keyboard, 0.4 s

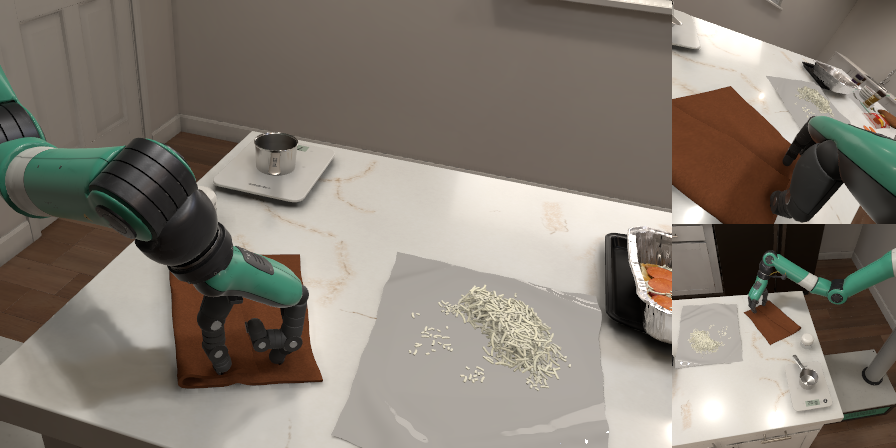R -62 518 526, -9 99 -4, 93 10 36, 27, tips 21 25 153, 22 91 155, 9 54 93. Camera 544, 4 53 85, 100 -7 0

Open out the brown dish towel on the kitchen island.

> d7 w2
